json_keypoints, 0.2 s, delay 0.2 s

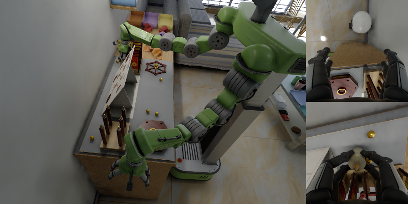R 689 -394 873, 13 6 -99, -18 -98 -9, 13, tips 20 -13 145, 18 16 145, -18 18 146, -18 -16 146. L 519 514 958, 13 5 -99, 99 -8 13, 126, tips 18 74 147, 18 -74 147, -18 -74 147, -18 74 147. Base. Camera 475 736 1645, -4 -68 -74, -100 -3 8
{"right": {"points": [672.5, -401.8, 991.4, 691.5, -378.2, 874.1, 685.6, -410.5, 871.3], "thumb": [19.9, -13.0, 144.5], "index": [18.4, 16.0, 145.2], "middle": [-18.4, 17.5, 146.1], "ring": [-18.4, -16.0, 145.5]}, "left": {"points": [503.0, 507.8, 1076.7, 590.8, 508.1, 967.0, 446.3, 520.2, 948.7], "thumb": [18.4, 74.0, 146.6], "index": [18.4, -74.1, 146.5], "middle": [-18.4, -74.1, 146.5], "ring": [-18.4, 74.1, 146.5]}, "base": [0.0, 0.0, 0.000]}

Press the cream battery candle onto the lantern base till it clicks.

{"right": {"points": [672.6, -401.7, 997.1, 690.5, -384.4, 879.3, 686.9, -404.0, 877.6], "thumb": [18.2, 15.1, 128.2], "index": [18.4, -25.9, 117.0], "middle": [-18.4, -26.4, 115.7], "ring": [-18.4, 26.6, 116.9]}, "left": {"points": [503.4, 507.6, 1082.2, 591.2, 507.9, 972.5, 446.7, 520.0, 954.2]}, "base": [0.1, -0.1, 0.000]}
